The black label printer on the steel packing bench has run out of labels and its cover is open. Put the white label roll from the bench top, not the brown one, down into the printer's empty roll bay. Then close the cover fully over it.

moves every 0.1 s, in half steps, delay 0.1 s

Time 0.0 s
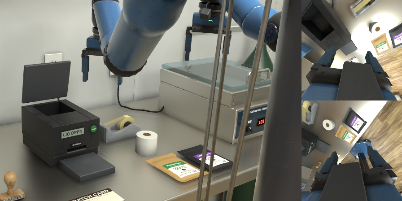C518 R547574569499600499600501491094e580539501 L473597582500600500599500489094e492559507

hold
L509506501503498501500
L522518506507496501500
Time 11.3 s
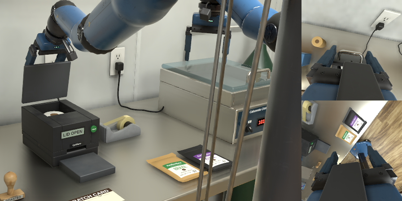C518 R547574569499600499600501491094e580539501 L422595609462581545577501563094e477547509

hold
L500498500500500500482
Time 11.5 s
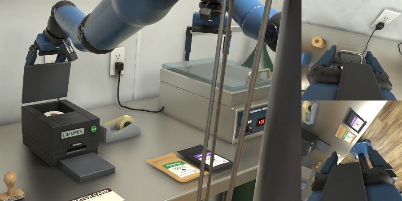C518 R547574569499600499600501491094e580539501 L422595609462581545577501563094e477547509

hold
hold
hold
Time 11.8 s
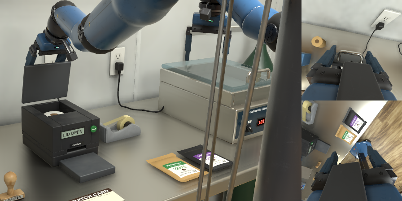C518 R547574569499600499600501491094e580539501 L422595609462581545577501563090e477547509

hold
hold
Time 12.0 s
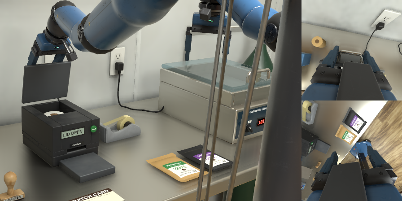C518 R547574569499600499600501491094e580539501 L422595609462581545577501563079e477547509

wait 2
L510500487502500499500
L520502474503500501500
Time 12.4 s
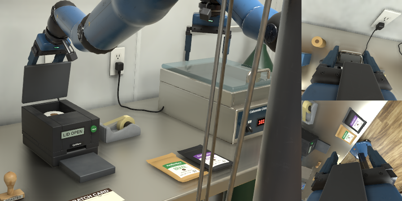C518 R547574569499600499600501491094e580539501 L423595608462581545577501563079e478550508

L528506462503500503500
L533514454503500503500
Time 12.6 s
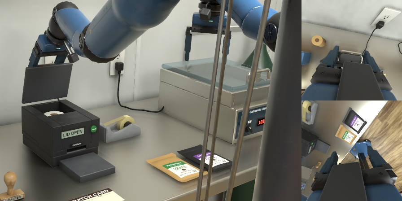C518 R547574569499600499600501490094e580539501 L426596604461580546577501563079e480558504

L536522452503500503500
L536530457503500503500
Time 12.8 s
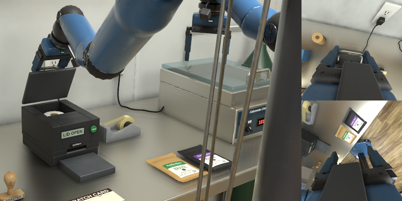C518 R547574569499600499600501490094e580539501 L429598601461579547577501563079e484566498

L535536459503500503500
R501498497 L532540463503500503500
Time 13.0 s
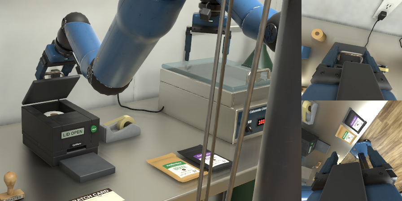C518 R547574569499600499600501491094e580539501 L434603595459577549577500563079e487572493

L528544469503500503500
L525548472503500503500
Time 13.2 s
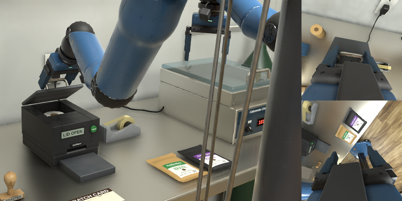C518 R547574569499600499600500491094e580539501 L436607593459576550577501563079e489576489

L519546479
L514538486503500501500
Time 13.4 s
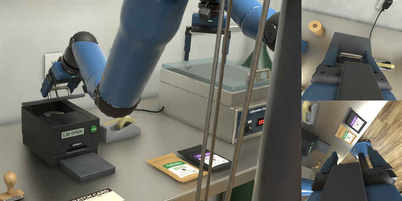C518 R547574569499600499600501491094e580539501 L438614590458575551577501563079e491579485

L509530490
L508522492500500500509
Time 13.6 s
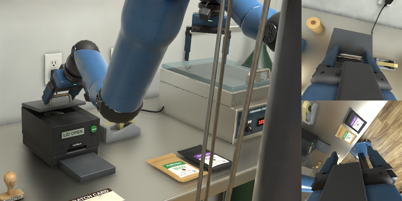C518 R547574569499600499600501491094e580539501 L438617589457574552577500563079e492580484

hold
hold
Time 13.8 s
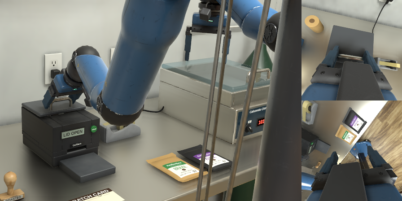C518 R547574569499600499600501490094e580539501 L438618589457574552577500563079e492580484

hold
hold
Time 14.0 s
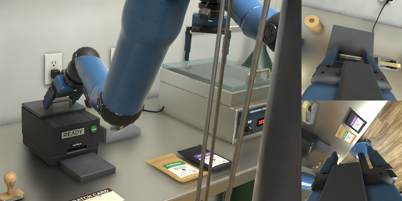C518 R547574569499600499600501490094e580539501 L439619589457574552577500563088e492580483

hold
hold
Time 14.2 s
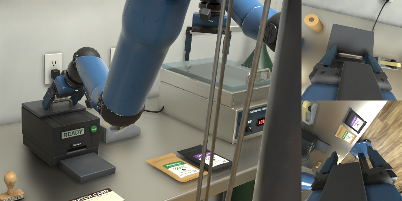C518 R548574569499600499600501490094e580539501 L439619589457574552577500563088e492580483

hold
hold
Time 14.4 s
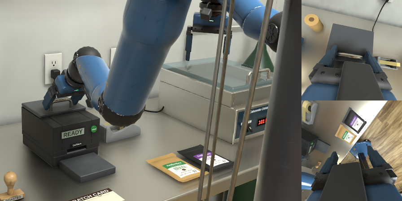C518 R548574569499600499600501490094e580539501 L439618589457574552577500563088e492580483

hold
L499500498
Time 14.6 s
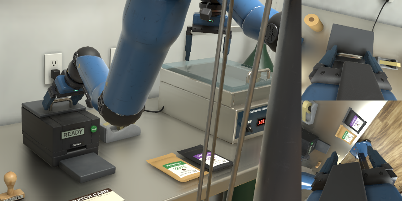C518 R547574569499600499600501490094e580539501 L439619589457574552577500563088e492580484

L497500499
hold
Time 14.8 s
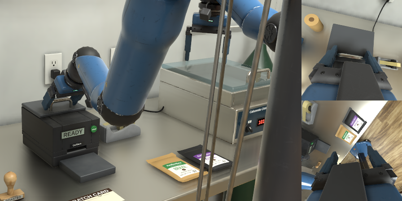C518 R547574569499600499600501491094e580539501 L439619589457574552577500563088e492580484

hold
hold
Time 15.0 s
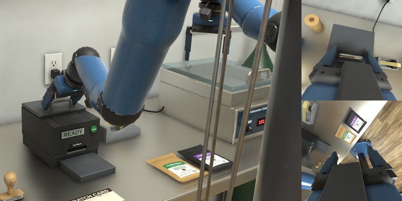C518 R547574569499600499600501491094e580539501 L439619589457574552577500563088e492580484

L504480494500500500506
L508458488
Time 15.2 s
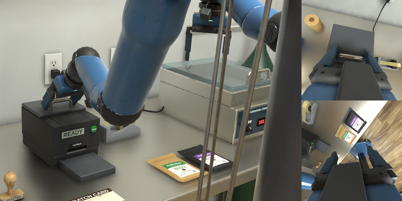C518 R547574569499600499600501491094e580539501 L439616588457574552577500563088e492580483

L518438475
L530426463
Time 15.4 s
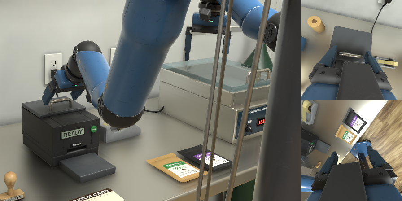C518 R547574569499600499600501491094e580539501 L441610586457574552577500563088e493582482

L538428456
L541436453
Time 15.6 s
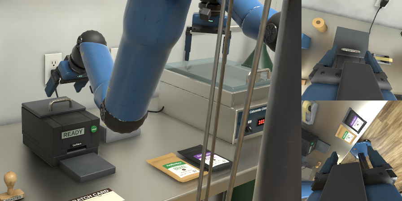C518 R547574569499600499600501491094e580539501 L446601580457574552577500563088e495584479

L534454462
L521472474
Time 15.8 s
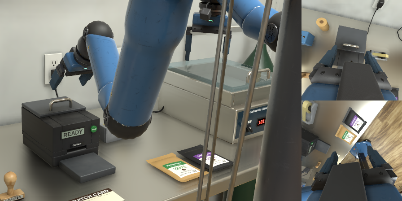C518 R548573569499600499600501491094e580539501 L449596576457574552577500563094e497585476

L510488487
hold
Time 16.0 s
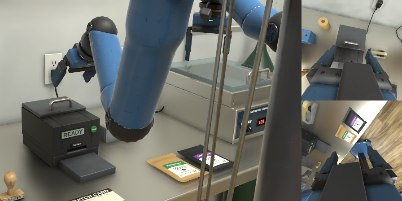C518 R547573569499600499600501491094e580539501 L450595575457574552577500563094e497586475

hold
hold
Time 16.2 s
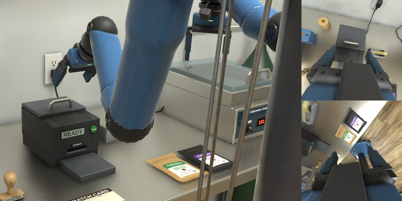C518 R547574569499600499600501491094e580539501 L450595575457574552577500563094e497586475

hold
hold
hold
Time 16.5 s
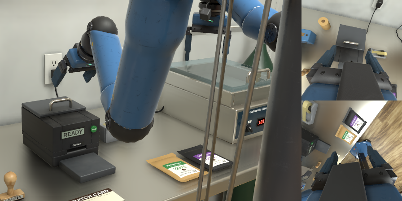C518 R547574569499600499600501491094e580539501 L450595575457574552577500563094e497586475

L500498500
L503498501
hold
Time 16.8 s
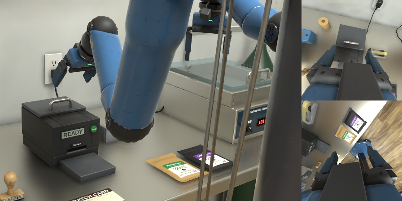C518 R547574569499600499600501491094e580539501 L450595575457574552577500563094e497586476

L502500499
hold
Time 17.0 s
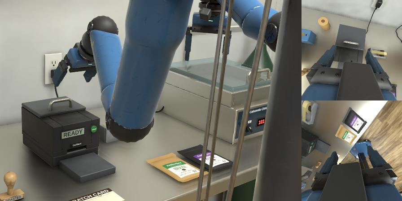C518 R547574569499600499600501491094e580539501 L450595575457574552577500563094e497586476

hold
hold
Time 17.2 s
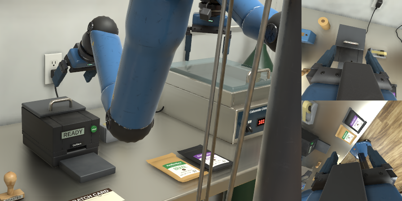C518 R547574569499600499600501491094e580539501 L451595575457574552577500563094e497586476

hold
hold
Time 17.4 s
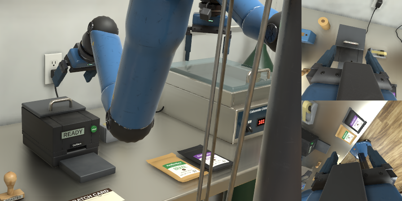C518 R547574569499600499600501491094e580539501 L451595575457574552577500563094e497586476

hold
hold
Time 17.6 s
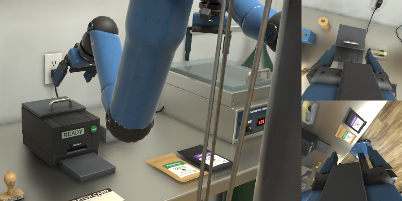C518 R547574569499600499600501491094e580539501 L451595575457574552577500563094e497586476

done
